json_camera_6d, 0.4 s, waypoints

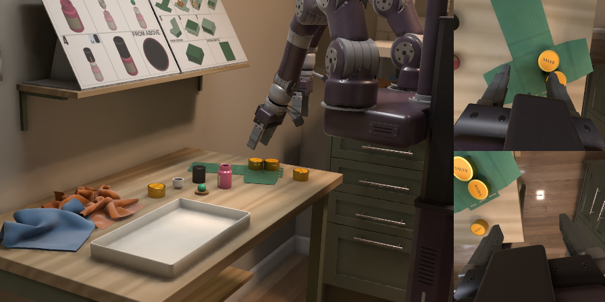R 245 -119 2088, -4 97 24, 38 -21 90, 94. L 98 -27 1960, -35 81 47, 60 -19 78, 61. Base. Camera 560, 3 -97 -25
{"right": {"position": [0.245, -0.119, 2.088], "rotation": [-0.926, -0.126, 0.356, 0.375, -0.213, 0.902], "gripper": 0.094}, "left": {"position": [0.098, -0.027, 1.960], "rotation": [-0.721, -0.555, 0.415, 0.595, -0.189, 0.781], "gripper": 0.061}, "base": [0.000, 0.000, 0.000]}

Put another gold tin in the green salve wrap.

{"right": {"position": [0.245, -0.119, 2.087], "rotation": [-0.926, -0.125, 0.356, 0.375, -0.213, 0.902], "gripper": 0.094}, "left": {"position": [-0.010, -0.020, 1.861], "rotation": [-0.800, -0.351, 0.486, 0.569, -0.188, 0.801], "gripper": 0.061}, "base": [0.000, 0.000, 0.000]}
